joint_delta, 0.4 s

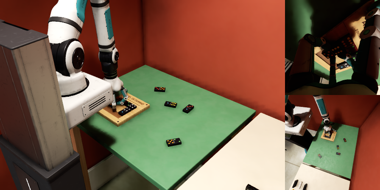R joints -20 37 137 0 6 117, 362 113 782, -1 0 -100, -11 -99 1, 28, tips 0 -22 132, 110 -35 132, 13 18 132, -12 18 132, -105 -34 136. Torso joints 705. Base. Camera -406 -719 1535, 65 55 -53, 63 -78 -3

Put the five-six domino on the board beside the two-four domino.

R501503500501498499485t500502498i501500499m500498499r501497498l497499498 B500500500
